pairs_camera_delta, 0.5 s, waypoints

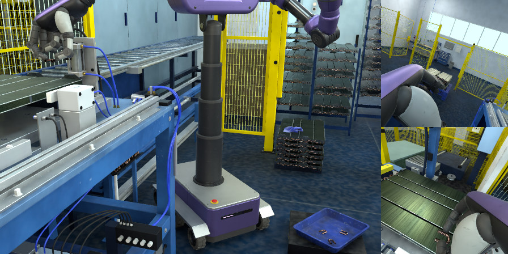R -487 -232 1355, 1 100 -7, -97 3 23, 12, tips 29 55 196, 30 108 197, 11 77 115, -18 74 102, -38 72 93. L 448 -603 1534, -75 62 -23, -38 -12 92, 168, tips 26 18 216, 37 -182 218, 7 -183 219, -22 -184 213, -49 -181 180. Camera 1356, 0 -96 -29

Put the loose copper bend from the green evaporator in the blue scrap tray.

R: position x=+144 y=-59 z=-43 rotation rx=-4.1 ry=-8.5 rz=-17.0 grip=-12 thumb thumb_x=+1 thumb_y=+7 thumb_z=-2 index index_x=+1 index_y=-6 index_z=-2 middle middle_x=+0 middle_y=+1 middle_z=-5 ring ring_x=+0 ring_y=+1 ring_z=-4 little little_x=+0 little_y=+1 little_z=-2 | L: position x=+0 y=+0 z=+0 rotation rx=-0.1 ry=+0.0 rz=+0.0
